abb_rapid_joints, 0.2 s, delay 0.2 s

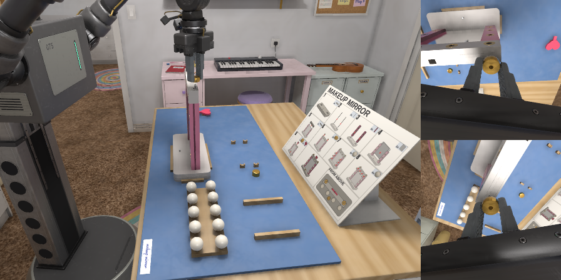R joints 133 1 -129 77 -64 51 -161, 556 -88 1153, 0 0 -100, 59 81 0, 25. L joints 132 10 -118 90 -72 42 161, 513 118 1150, 0 0 -100, 8 100 0, 27. Torso joints 713. Base. Camera 672 -888 1386, -8 87 -48, 100 9 0
T_ROB_R: MoveAbsJ [133.2,0.6,-129.0,76.8,-63.6,50.9,-160.8], vmax, fine, tool0;
T_ROB_R: g_MoveTo 25.3;
T_ROB_L: MoveAbsJ [132.4,10.3,-117.9,90.0,-71.8,42.5,161.3], vmax, fine, tool0;
T_ROB_L: g_MoveTo 26.5;
Set_torso [713.5];
Set_base [0.0,0.0,0.0];

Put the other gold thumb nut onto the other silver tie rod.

T_ROB_R: MoveAbsJ [132.3,0.9,-128.8,77.7,-62.8,49.4,-161.0], vmax, fine, tool0;
T_ROB_R: g_MoveTo 0.0;
T_ROB_L: MoveAbsJ [131.2,10.9,-117.2,91.3,-71.6,40.6,164.2], vmax, fine, tool0;
T_ROB_L: g_MoveTo 0.3;
Set_base [-0.1,0.0,0.0];
